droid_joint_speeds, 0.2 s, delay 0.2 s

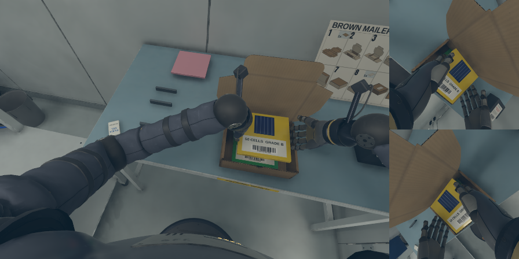R joints 10 65 -25 126 61 -59 132, 459 -210 991, 28 86 -43, 34 -51 -79, 29, tips 56 104 75, 27 144 97, 5 153 102, -17 145 98, -40 122 85. L joints 41 6 -64 105 27 -83 155, 460 -164 991, 16 -89 -43, -41 -45 79, 29, tips 55 -104 74, 27 -143 96, 4 -153 102, -18 -145 97, -40 -123 86. Torso joints 780. Base. Head 7 58. Camera 119 7 1477, 52 6 -85, 12 -99 0

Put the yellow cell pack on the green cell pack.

[-0.14, -0.18, -0.14, -0.27, -0.17, 0.24, -0.20, 0.85, 0.000, 0.000, 0.000, 0.000, 0.000, 0.000, -0.005, 0.000, -0.001, 0.000, 0.000, 0.000, 0.000, 0.000, 0.000, -0.17, 0.04, -0.09, -0.24, -0.13, 0.35, -0.09, 0.85, 0.000, 0.000, 0.000, 0.000, 0.000, 0.000, 0.000, 0.000, 0.000, 0.000, 0.000, 0.000, 0.000, 0.000, 0.000, -0.004, 0.000, 0.000, 0.00, 0.00, 0.00]
